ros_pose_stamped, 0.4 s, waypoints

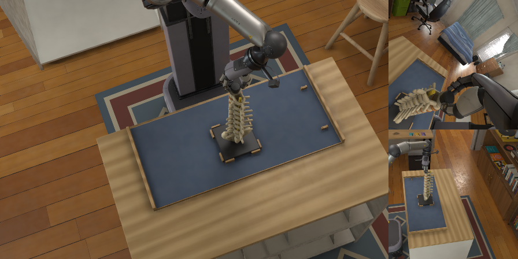R 477 -49 1169, 0 0 -100, -30 -95 0, 27, tips 12 20 105, 20 59 106, 5 59 106, -9 36 47. Base. Camera 1182 -318 2475, -43 8 -90, 33 94 -7
pose: {position: {x: 0.4771, y: -0.0492, z: 1.1689}, orientation: {x: -0.988, y: 0.154, z: 0.000, w: 0.002}}
gripper: {position: 0.0265}
thumb: {thumb_x: 0.0123, thumb_y: 0.0200, thumb_z: 0.1047}
index: {index_x: 0.0204, index_y: 0.0591, index_z: 0.1060}
middle: {middle_x: 0.0047, middle_y: 0.0592, middle_z: 0.1059}
ring: {ring_x: -0.0087, ring_y: 0.0360, ring_z: 0.0470}
base: {forward: 0.0000, left: 0.0000, turn_left: 0.000}

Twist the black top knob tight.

pose: {position: {x: 0.4767, y: -0.0497, z: 1.1711}, orientation: {x: -0.941, y: -0.339, z: -0.002, w: 0.002}}
gripper: {position: 0.0349}
thumb: {thumb_x: 0.0123, thumb_y: 0.0160, thumb_z: 0.1047}
index: {index_x: 0.0204, index_y: 0.0631, index_z: 0.1060}
middle: {middle_x: 0.0048, middle_y: 0.0621, middle_z: 0.1058}
ring: {ring_x: -0.0087, ring_y: 0.0340, ring_z: 0.0520}
